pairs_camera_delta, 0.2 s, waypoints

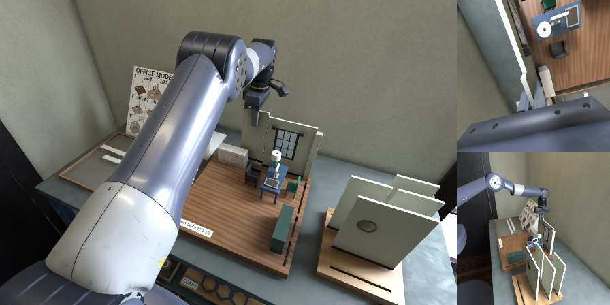R 89 -103 811, -1 76 65, -40 59 -70, 5. Base. Camera 660, 1 -76 -65

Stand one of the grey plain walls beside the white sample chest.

position x=+0 y=+2 z=+2 rotation rx=+0.0 ry=+0.2 rz=-0.2 grip=-5 | base forward=+0 left=+0 turn_left=+0.0
